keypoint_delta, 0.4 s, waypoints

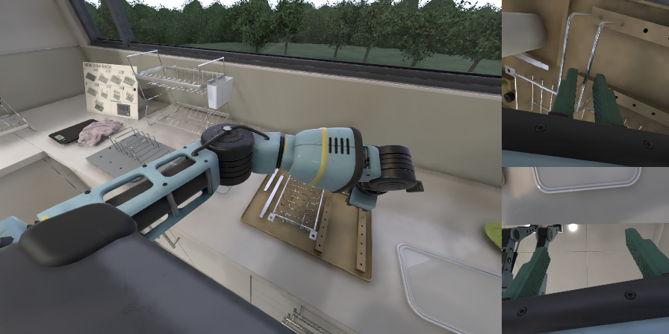R 455 243 -24, 0 100 0, 97 0 -26, 90. L 304 409 309, 19 91 37, -42 42 -81, 20. Base. Head 26 43. Camera 1351, 0 68 73, 100 0 0

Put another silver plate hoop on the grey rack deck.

L500500500508492516492508484 B500500500
